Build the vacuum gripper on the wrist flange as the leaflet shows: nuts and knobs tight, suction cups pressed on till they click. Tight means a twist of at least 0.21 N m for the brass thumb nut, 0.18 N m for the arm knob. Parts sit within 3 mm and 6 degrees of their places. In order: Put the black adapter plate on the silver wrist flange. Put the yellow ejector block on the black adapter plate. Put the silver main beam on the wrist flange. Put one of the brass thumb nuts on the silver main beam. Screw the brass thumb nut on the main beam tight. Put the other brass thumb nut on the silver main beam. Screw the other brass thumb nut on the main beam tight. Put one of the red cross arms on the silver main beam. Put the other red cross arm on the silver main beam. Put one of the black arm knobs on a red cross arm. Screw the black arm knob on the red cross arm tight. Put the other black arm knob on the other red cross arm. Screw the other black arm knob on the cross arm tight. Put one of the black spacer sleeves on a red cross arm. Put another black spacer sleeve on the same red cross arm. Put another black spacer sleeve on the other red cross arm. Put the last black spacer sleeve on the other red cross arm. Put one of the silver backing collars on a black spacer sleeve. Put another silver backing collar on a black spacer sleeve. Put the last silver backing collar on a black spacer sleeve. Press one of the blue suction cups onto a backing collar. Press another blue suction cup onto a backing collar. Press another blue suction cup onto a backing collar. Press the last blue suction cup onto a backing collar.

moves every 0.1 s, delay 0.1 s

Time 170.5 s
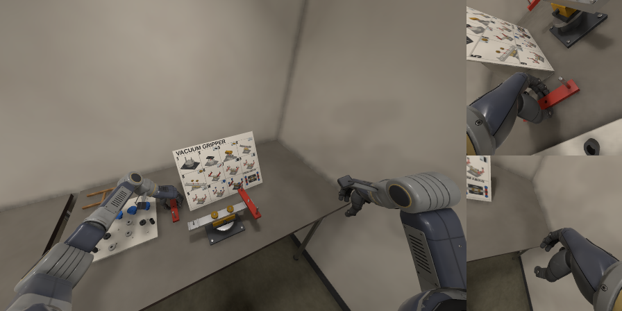C537 R591607327500600500533500594044t515518624i524576625m506576625r490540566l479539559e607612253 L427665365500600500408500460027t515474624i524432625m506432625r490460566l479461559e401604282

L500499499t504462483i498521493m499520492r500500497l501500497
Lt504464483r500500497l501499497
Lr500500497
Lt504463482r500500497l500500498
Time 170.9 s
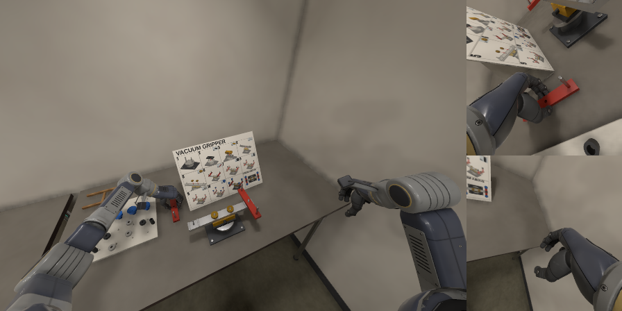C537 R591607326500600500533500594044t515518624i524576625m506576625r490540566l479539559e607612252 L427665365500600500408500460022t516470623i524434625m506434624r490460562l479460555e401604281

Lr500500497l500500498
Lt504464483l500500498
Lt504465483m499518492r500499497l500499498
L500495499t503466484i497519493
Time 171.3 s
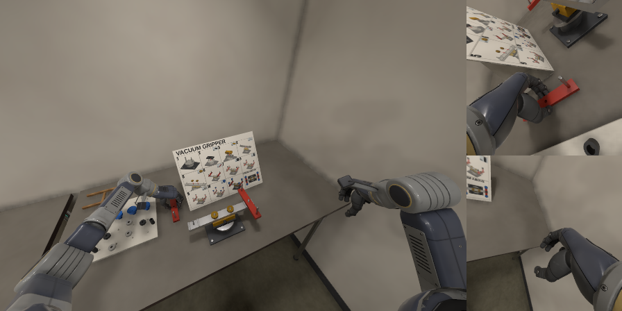C537 R591607326500600500533500594044t515518624i524576625m506576625r490540566l479539559e607612252 L427665365500600501408500460022t516470623i524434625m506434624r491460558l479460553e401604281

L500489499
L500481495t503467485i498518494m499517493r499499499l500499499
L501473487i498518494
L501471478r499499499
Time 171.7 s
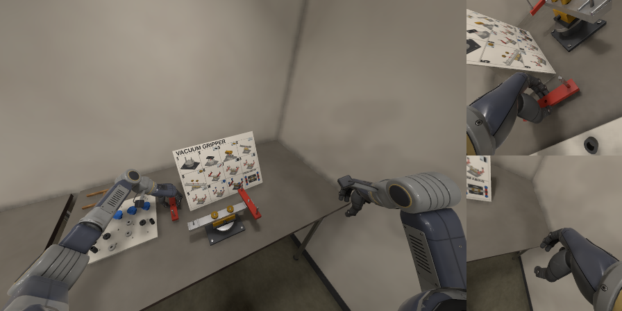C537 R591607326500600500533500594044t515518624i524576625m506576625r490540566l479539559e607612252 L427659363500600501408500460022t516470623i524434625m507433625r490458556l478459551e399604280

L501474470t503468486r500498499e484502475
L501480468e486503474
L502485471e491505477
R500500499 L502489477e494504483
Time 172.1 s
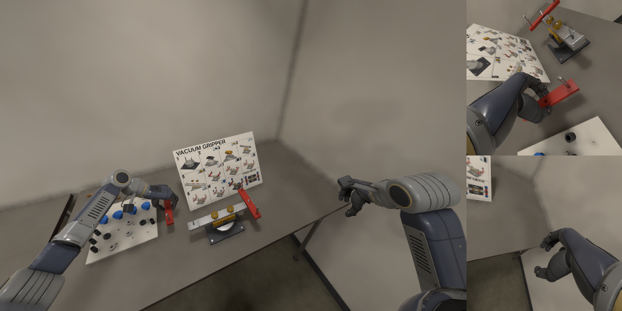C537 R591607326500600500533500594044t515518624i524576625m506576625r490540566l479539559e607612253 L427649351500600501408500460022t516470623i523434625m507433625r490457556l478458551e393605270

L501491483
L500494489
hold
hold
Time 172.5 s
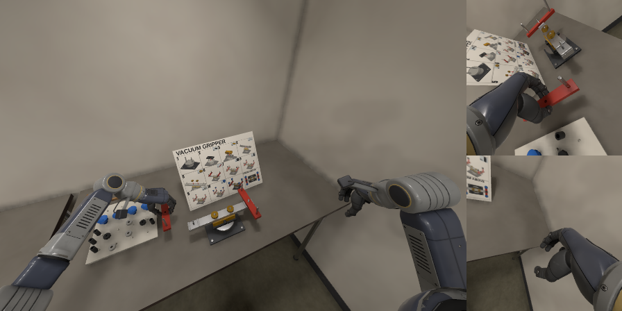C537 R591608326500600500533500594044t515518624i524576625m506576625r490540566l479539559e607612253 L428646345500600501408500460022t516470623i523434625m507433625r490457556l478458551e390607263

L500499499
hold
R500498498 L500497499
R500493498e502491501 L500492499e500493501
R500485499e502483501 L500485499e500485501
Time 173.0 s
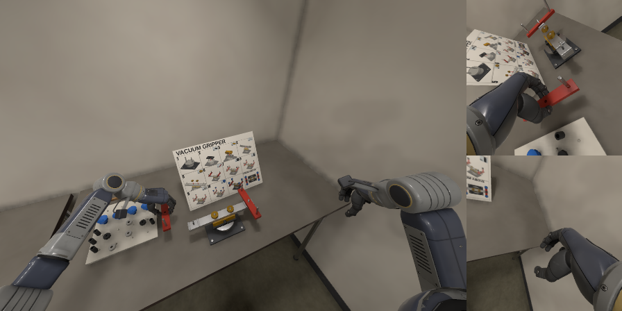C537 R591607326500600500533500594044t515518624i524576625m506576625r490540566l479539559e607612252 L428646345500600500408500460022t516470623i523434625m507433625r490457556l478458551e390607263

R500479499e501479502 L500479499e500480501
R500475499e502476505 L500474499e500478502
R500477499e502477504 L500476499e500479501
R500480499e501479502 L500479499e500480501
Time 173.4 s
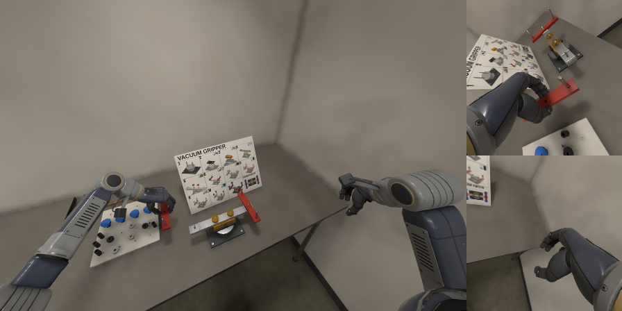C537 R591606326500600500533500594044t515518624i524576625m506576625r490540566l479539559e608612253 L428644345500600501408500460022t516470623i523434625m507433625r490457556l478458551e390607263

R500481498e500481502 L500480499e500481501
R500481498e500482501 L500481499e500481501
R499481499500500500500e500481502 L500481498e501481501
R500481499e499480501 L500480498e501481500
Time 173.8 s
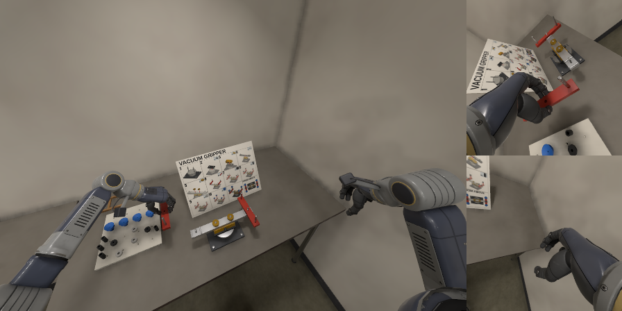C537 R591605326500600500533500594044t515518624i524576625m506576625r490540566l479539559e608611253 L428644345500600500408500460022t516470623i523434625m507433625r490457556l478458551e390607263

R500481499e499480500 L500480499e501480501
R500480499e500480501 L500479499e500479501
R500480498e500480501 L500480499e500480501
R500482498e499482500 L500482499e500481501
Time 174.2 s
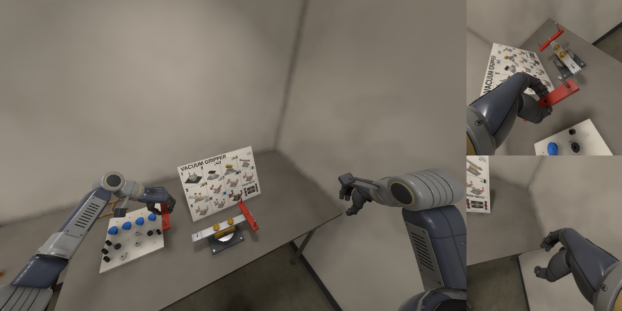C537 R591606326500600500533500594044t515518624i524576625m506576625r490540566l479539559e608612253 L428644345500600501408500460022t516470623i523434625m507433625r490457556l478458551e390607263

R500487499e497485497 L500486499e501482500
R500493499e497491497 L500492498e502489500
hold
L500499499
